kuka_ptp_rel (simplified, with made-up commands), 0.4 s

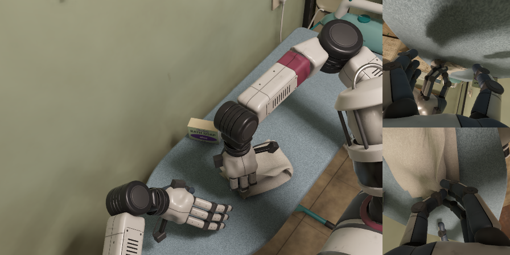R joints 138 17 85 104 -70 -87 -61, 537 -2 919, 0 0 -100, -83 55 0, 0, tips 0 -7 146, 23 -2 145, 0 10 149, -23 -4 145. L joints 114 50 103 103 -52 -76 -131, 564 98 926, -25 -66 -71, 97 -13 -22, 110, tips 0 65 145, 23 -63 147, 0 -63 147, -23 -62 147. Torso joints 69. Camera 191 434 1796, 49 -43 -76, -75 -65 -11

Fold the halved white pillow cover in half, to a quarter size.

R: PTP_REL {A1 0.04, A2 -0.33, A3 0.24, A4 0.65, A5 0.06, A6 0.11, A7 -1.17}
L: GRIP(110.5)
